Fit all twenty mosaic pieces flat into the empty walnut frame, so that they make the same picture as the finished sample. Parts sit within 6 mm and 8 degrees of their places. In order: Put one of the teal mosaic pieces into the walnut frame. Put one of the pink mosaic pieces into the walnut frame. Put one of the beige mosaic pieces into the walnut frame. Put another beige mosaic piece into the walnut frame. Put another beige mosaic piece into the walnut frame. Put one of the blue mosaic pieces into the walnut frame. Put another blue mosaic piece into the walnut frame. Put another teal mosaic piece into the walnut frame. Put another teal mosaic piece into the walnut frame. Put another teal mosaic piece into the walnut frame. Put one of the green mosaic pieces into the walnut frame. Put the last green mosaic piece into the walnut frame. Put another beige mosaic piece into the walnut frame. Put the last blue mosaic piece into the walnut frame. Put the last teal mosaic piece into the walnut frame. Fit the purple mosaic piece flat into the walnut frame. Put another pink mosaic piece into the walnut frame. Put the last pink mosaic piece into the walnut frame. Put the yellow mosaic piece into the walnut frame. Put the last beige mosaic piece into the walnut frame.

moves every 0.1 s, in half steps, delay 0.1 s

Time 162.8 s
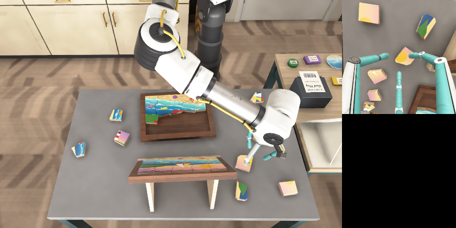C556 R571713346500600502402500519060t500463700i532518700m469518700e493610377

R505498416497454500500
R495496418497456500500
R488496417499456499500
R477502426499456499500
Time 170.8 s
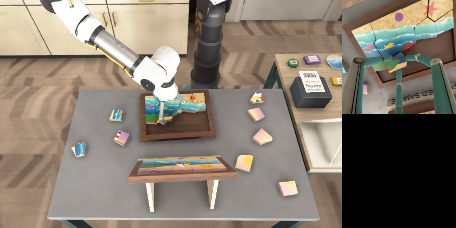C556 R493717395500600500569500427038t500473699i521512699m479512699e421601424

R501508501
R497504506
R496500510
R496498510
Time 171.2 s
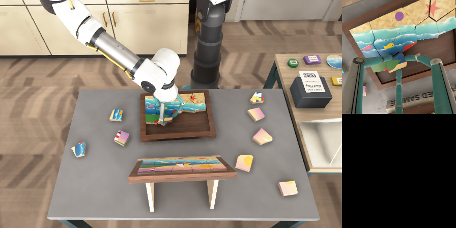C556 R493718395500600500569500428038t500473699i521512699m479512699e421601424

hold
hold
hold
Rt500503499i497499499m504497499
Rt500500501i500500501m500500501
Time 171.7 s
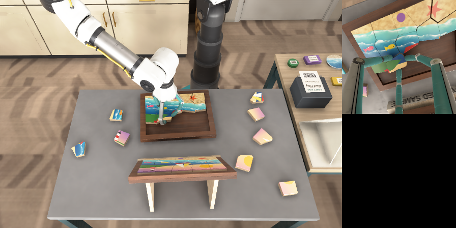C556 R493718396500600500569500428038t500473699i521512699m479513699e421601424

Rt500499500i501500500m499500500
Rt500498500i501501500m499501500
Rt500497499i502501499m498501499
Rt500498500
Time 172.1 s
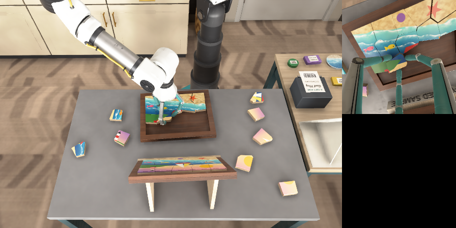C556 R492718396500600500569500428043t500470699i523513699m476514700e421601424

Ri503501500m497501500
hold
Rt500501500
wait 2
R501488501
R503478503
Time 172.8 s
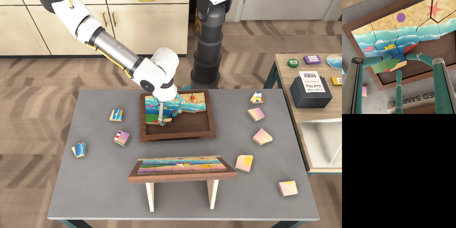C556 R493718396500600500569500428046t500470700i525514699m474515700e421601424

R516470507500508500500
R533468512500518500500t500499500i501501501
R554474515500530500500
R568482518500536500500i501501500
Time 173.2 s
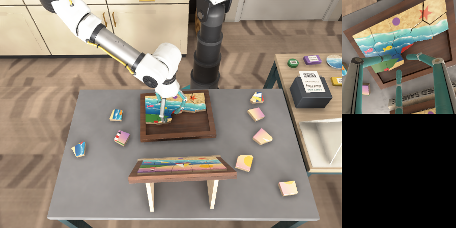C556 R497713397500600500562500422047t500470700i526515700m474515700e422601423

R574492521500542500500
R577496523500544500500m499501500
R577498523500544500500e549506434
R577498523500544500500e555506433
